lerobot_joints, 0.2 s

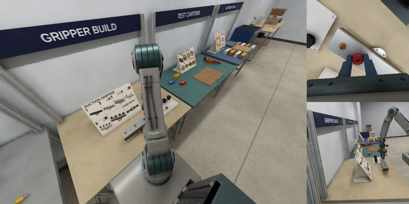R joints 32 33 -1 128 2 20 104, 385 -212 124, 0 0 -100, -66 75 0, 27. Torso joints 615. Base. Camera -17 96 826, 51 -46 -73, -67 -74 0
{"j1.pos": 32.1, "j2.pos": 32.6, "j3.pos": -1.2, "j4.pos": 128.0, "j5.pos": 1.7, "j6.pos": 19.6, "j7.pos": 103.8, "grip.pos": 24, "t1.pos": 614.8, "forward.pos": 0.0, "left.pos": 0.0, "turn_left.pos": 0.0}

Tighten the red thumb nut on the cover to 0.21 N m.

{"j1.pos": 26.2, "j2.pos": 32.8, "j3.pos": -8.0, "j4.pos": 127.9, "j5.pos": 12.7, "j6.pos": 20.1, "j7.pos": 121.7, "grip.pos": 0, "t1.pos": 614.9, "forward.pos": 0.0, "left.pos": 0.0, "turn_left.pos": 0.0}
